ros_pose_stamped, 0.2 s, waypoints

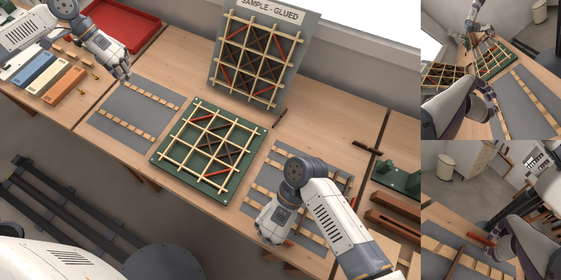R 393 -268 17, -8 -1 -100, -100 4 8, 5, tips 15 32 125, 16 61 126, 6 43 74, -10 40 66, -22 38 60. L 550 349 138, 0 0 -100, -2 100 0, 17, tips 15 -31 124, 24 -62 125, 6 -62 125, -10 -40 66, -21 -39 59. Camera 262 -196 740, 36 27 -89, 52 -85 -5
right_pose: {position: {x: 0.3933, y: -0.2676, z: 0.0175}, orientation: {x: 0.693, y: -0.720, z: -0.024, w: 0.032}}
right_gripper: {position: 0.0052}
right_thumb: {thumb_x: 0.0149, thumb_y: 0.0321, thumb_z: 0.1245}
right_index: {index_x: 0.0156, index_y: 0.0614, index_z: 0.1256}
right_middle: {middle_x: 0.0064, middle_y: 0.0431, middle_z: 0.0742}
right_ring: {ring_x: -0.0096, ring_y: 0.0399, ring_z: 0.0656}
right_little: {little_x: -0.0216, little_y: 0.0385, little_z: 0.0595}
left_pose: {position: {x: 0.5502, y: 0.3486, z: 0.1384}, orientation: {x: 0.008, y: -1.000, z: 0.002, w: 0.000}}
left_gripper: {position: 0.0165}
left_thumb: {thumb_x: 0.0149, thumb_y: -0.0308, thumb_z: 0.1243}
left_index: {index_x: 0.0238, index_y: -0.0622, index_z: 0.1252}
left_middle: {middle_x: 0.0065, middle_y: -0.0624, middle_z: 0.1247}
left_ring: {ring_x: -0.0100, ring_y: -0.0399, ring_z: 0.0664}
left_little: {little_x: -0.0215, little_y: -0.0392, little_z: 0.0594}

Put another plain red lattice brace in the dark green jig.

right_pose: {position: {x: 0.3933, y: -0.2677, z: 0.0176}, orientation: {x: 0.693, y: -0.720, z: -0.024, w: 0.031}}
right_gripper: {position: 0.0000}
right_thumb: {thumb_x: 0.0149, thumb_y: 0.0371, thumb_z: 0.1245}
right_index: {index_x: 0.0157, index_y: 0.0564, index_z: 0.1256}
right_middle: {middle_x: 0.0064, middle_y: 0.0432, middle_z: 0.0743}
right_ring: {ring_x: -0.0096, ring_y: 0.0399, ring_z: 0.0654}
right_little: {little_x: -0.0209, little_y: 0.0386, little_z: 0.0591}
left_pose: {position: {x: 0.5502, y: 0.3485, z: 0.1384}, orientation: {x: 0.008, y: -1.000, z: 0.002, w: 0.001}}
left_gripper: {position: 0.0164}
left_thumb: {thumb_x: 0.0148, thumb_y: -0.0309, thumb_z: 0.1243}
left_index: {index_x: 0.0239, index_y: -0.0626, index_z: 0.1254}
left_middle: {middle_x: 0.0065, middle_y: -0.0623, middle_z: 0.1248}
left_little: {little_x: -0.0211, little_y: -0.0391, little_z: 0.0590}
